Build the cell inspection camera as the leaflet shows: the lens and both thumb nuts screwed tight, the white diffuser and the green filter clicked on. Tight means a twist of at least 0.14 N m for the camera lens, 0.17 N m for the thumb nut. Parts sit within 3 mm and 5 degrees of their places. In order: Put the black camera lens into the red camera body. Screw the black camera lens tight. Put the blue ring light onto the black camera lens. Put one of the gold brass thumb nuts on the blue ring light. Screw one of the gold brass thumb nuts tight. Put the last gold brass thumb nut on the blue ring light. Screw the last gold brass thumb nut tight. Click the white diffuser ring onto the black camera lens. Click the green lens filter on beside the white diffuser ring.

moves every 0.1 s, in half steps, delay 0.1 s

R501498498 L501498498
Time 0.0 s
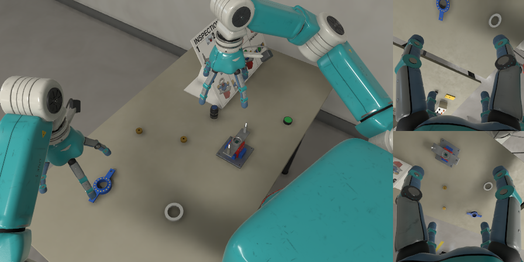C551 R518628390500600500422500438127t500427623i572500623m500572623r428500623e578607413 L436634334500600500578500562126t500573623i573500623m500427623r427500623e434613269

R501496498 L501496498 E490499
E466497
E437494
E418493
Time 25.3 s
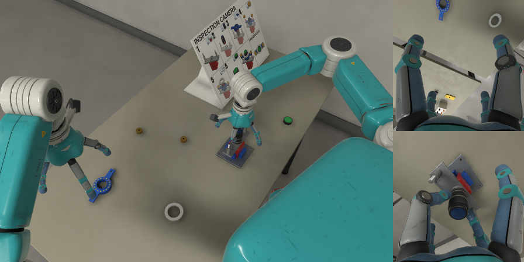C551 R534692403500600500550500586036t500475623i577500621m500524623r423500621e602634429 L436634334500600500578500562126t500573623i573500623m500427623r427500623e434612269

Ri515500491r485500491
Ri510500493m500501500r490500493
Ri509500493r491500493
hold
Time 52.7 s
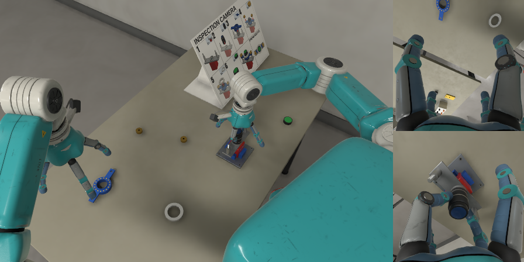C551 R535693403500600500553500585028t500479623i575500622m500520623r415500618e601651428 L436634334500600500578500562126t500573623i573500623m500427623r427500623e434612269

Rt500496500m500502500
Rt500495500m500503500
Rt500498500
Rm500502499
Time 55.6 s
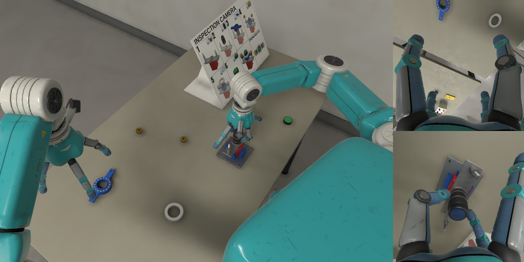C551 R534693403500600500433500574040t500473623i594500610m500526623r404500608e601649428 L436634334500600500578500562126t500573623i573500623m500427623r427500623e434612269

R500496500502438500500
R500496498500438500500
R500496498500438500500
R502498500500438500500
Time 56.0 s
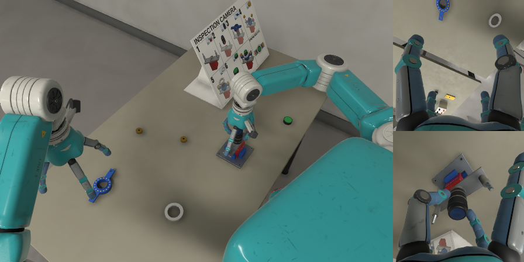C551 R534693403500600501407500536040t500473623i594500610m500526623r404500608e601648428 L436634334500600500578500562126t500573623i573500623m500427623r427500623e434612269

R502498500500438500500
R502496498500438500500
R500496498500438500500
R500496498500438500500
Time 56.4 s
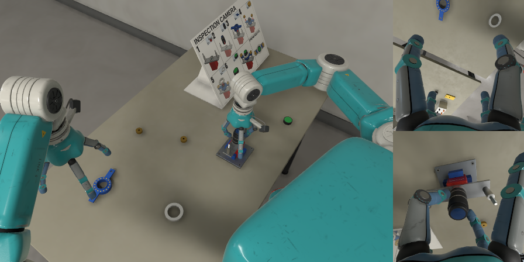C551 R534693403500600500400500490040t500473623i594500610m500526623r404500608e602648428 L436634334500600500578500562126t500573623i573500623m500427623r427500623e434612269

R500496498500438500500
R502496498502438500500
R502496498502438500500
R502496498500438500500
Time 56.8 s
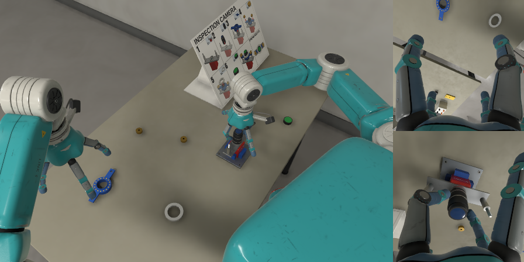C551 R534693403499600501415500447040t500473623i594500610m500526623r404500608e602647428 L436634334500600500578500562126t500573623i573500623m500427623r427500623e434612269

R500496500500438500500
R500496500500438500500
R502496500500452500500
R502496498500476500500
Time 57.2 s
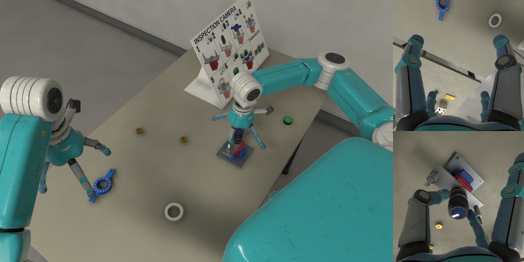C551 R534693403499600500445500416040t500473623i594500610m500526623r404500608e602647428 L436634334500600500578500562126t500573623i573500623m500427623r427500623e434612269

hold
hold
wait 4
Rt500505500i502500498m500495500
hold
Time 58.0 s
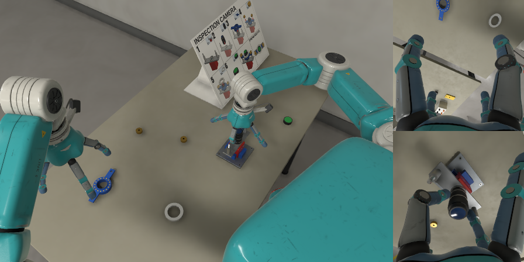C551 R534693403499600500447500415039t500474623i594500610m500526623r404500608e602647428 L436634334500600500578500562126t500573623i573500623m500427623r427500623e434612269

Rt500505500m500495500
Rt500505500m500495500
Rt500499500m500495500
Rt500499500m500494500
